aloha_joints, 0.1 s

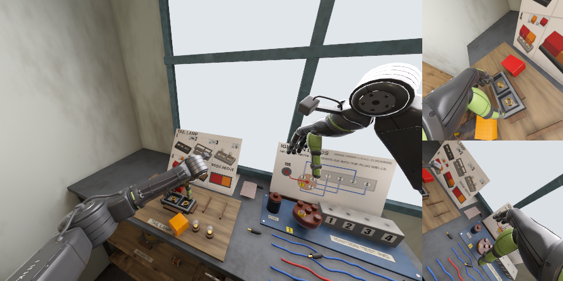R joints 88 49 -39 109 72 -115 45, 455 -263 344, 0 0 -100, 100 0 0, 96, tips 15 -12 123, 21 106 124, 4 106 125, -13 107 122, -28 104 102. L joints 76 15 -72 78 35 -115 113, 586 127 97, 9 -2 -100, -44 -90 -2, 76, tips 15 -3 125, 20 -93 126, 4 -96 125, -13 -95 122, -27 -94 108. Torso joints 355. Base. Camera 116 -2 559, 91 -1 -41, -1 -100 0
[1.318, 0.264, -1.257, 1.367, 0.617, -2.003, 1.978, 0.79, 0.015, -0.003, 0.125, 0.020, -0.093, 0.126, 0.004, -0.096, 0.125, -0.013, -0.095, 0.122, -0.027, -0.094, 0.108, 1.545, 0.860, -0.680, 1.904, 1.255, -2.012, 0.781, 1.00, 0.015, -0.012, 0.123, 0.021, 0.106, 0.124, 0.004, 0.106, 0.125, -0.013, 0.107, 0.122, -0.028, 0.104, 0.102, 0.355, 0.000, 0.000, 0.000]

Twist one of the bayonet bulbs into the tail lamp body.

[1.354, 0.297, -1.336, 1.497, 0.692, -1.967, 1.960, 0.60, 0.015, -0.013, 0.125, 0.021, -0.083, 0.126, 0.004, -0.084, 0.125, -0.013, -0.084, 0.122, -0.027, -0.082, 0.109, 1.548, 0.858, -0.680, 1.901, 1.255, -2.014, 0.780, 1.00, 0.015, -0.012, 0.123, 0.021, 0.106, 0.124, 0.004, 0.106, 0.125, -0.013, 0.107, 0.122, -0.028, 0.104, 0.102, 0.354, 0.000, 0.000, 0.000]
